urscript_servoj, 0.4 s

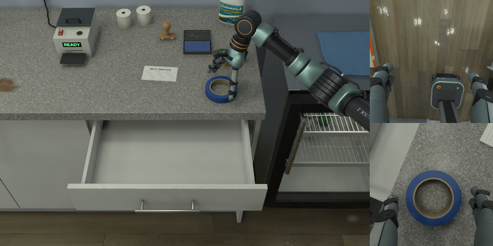R joints 43 65 57 63 -103 38, 497 -673 198, 29 14 -95, 42 -91 0, 126, tips 0 -70 149, 12 76 146, -12 76 146. L joints 57 0 58 0 -115 90, 657 237 118, 0 0 -100, 0 -100 0, 126, tips 0 75 145, 12 -74 147, -12 -74 147. Torso joints 603. Camera 602 325 1172, 2 -64 -77, -100 -1 -1
servoj([0.7499, 1.1294, 1.0023, 1.0942, -1.7946, 0.6624]) # right
rq_move(0) # right
set_thumb([0.000, -0.070, 0.149]) # right
set_index([0.012, 0.076, 0.146]) # right
set_middle([-0.012, 0.076, 0.146]) # right
servoj([1.0032, 0.0005, 1.0134, -0.0009, -2.0158, 1.5699]) # left
rq_move(0) # left
set_thumb([0.000, 0.075, 0.145]) # left
set_index([0.012, -0.074, 0.147]) # left
set_middle([-0.012, -0.074, 0.147]) # left
set_torso([0.603])

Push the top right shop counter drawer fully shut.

servoj([0.7782, 1.1363, 1.0237, 1.0912, -1.8336, 0.6805]) # right
set_index([0.012, 0.077, 0.145]) # right
